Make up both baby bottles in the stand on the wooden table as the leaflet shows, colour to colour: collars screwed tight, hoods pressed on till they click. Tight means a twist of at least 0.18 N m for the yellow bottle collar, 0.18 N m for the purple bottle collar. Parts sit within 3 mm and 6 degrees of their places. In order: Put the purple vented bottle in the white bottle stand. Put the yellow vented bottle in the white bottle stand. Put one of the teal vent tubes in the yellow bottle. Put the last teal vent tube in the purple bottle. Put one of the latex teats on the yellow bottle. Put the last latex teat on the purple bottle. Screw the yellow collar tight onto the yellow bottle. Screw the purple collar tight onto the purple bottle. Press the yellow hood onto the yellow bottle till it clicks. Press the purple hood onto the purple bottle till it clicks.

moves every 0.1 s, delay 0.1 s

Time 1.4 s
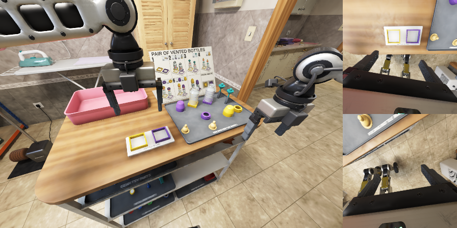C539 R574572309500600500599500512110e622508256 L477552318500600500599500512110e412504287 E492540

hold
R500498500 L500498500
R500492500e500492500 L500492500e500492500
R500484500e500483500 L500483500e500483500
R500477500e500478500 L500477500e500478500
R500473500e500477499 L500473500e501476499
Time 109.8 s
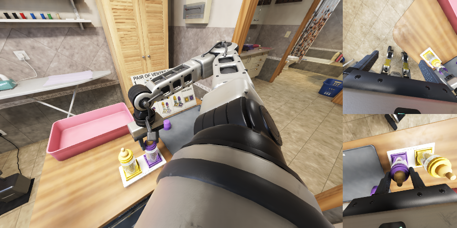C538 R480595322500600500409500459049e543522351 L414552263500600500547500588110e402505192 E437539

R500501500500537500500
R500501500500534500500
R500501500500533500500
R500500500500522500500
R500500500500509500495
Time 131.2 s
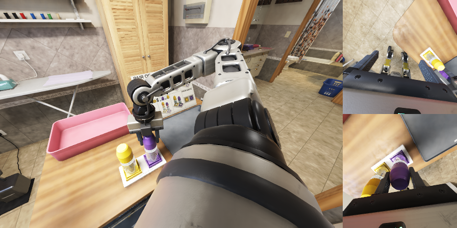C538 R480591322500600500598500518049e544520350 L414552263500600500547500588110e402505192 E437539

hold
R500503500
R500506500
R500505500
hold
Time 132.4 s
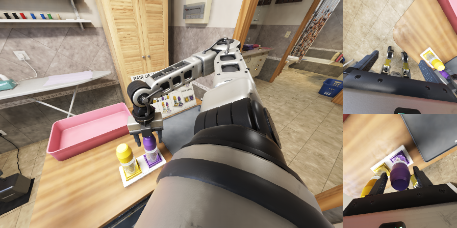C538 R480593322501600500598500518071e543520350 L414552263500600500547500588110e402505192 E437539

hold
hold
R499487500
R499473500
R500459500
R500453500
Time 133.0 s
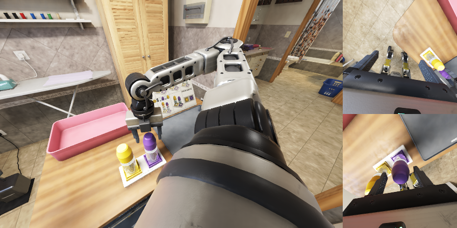C538 R479582322500600500598500518071e546519349 L414552263500600500547500588110e402505192 E437539

R500458500
R501469499e502496499
R501484500e501500500
R501495500
hold
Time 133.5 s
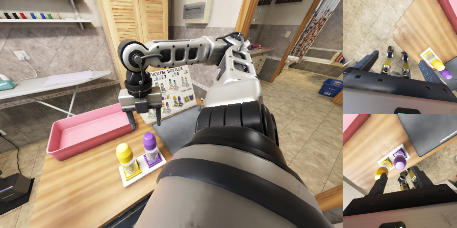C538 R480568322500600500598500518071e547517348 L414552263500600500547500588110e402505192 E437539

hold
hold
hold
hold
hold
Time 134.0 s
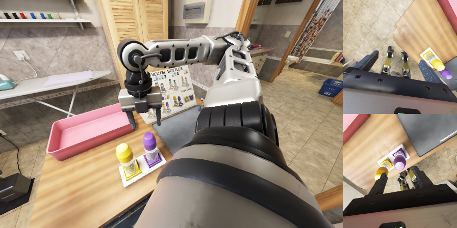C538 R480568322500600500598500518071e547516348 L414552263500600500547500588110e402505192 E437539

hold
hold
hold
hold
hold
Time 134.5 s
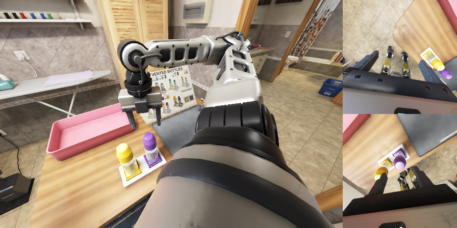C538 R480568322500600500598500518071e547516348 L414552263500600500547500588110e402505192 E437539

done
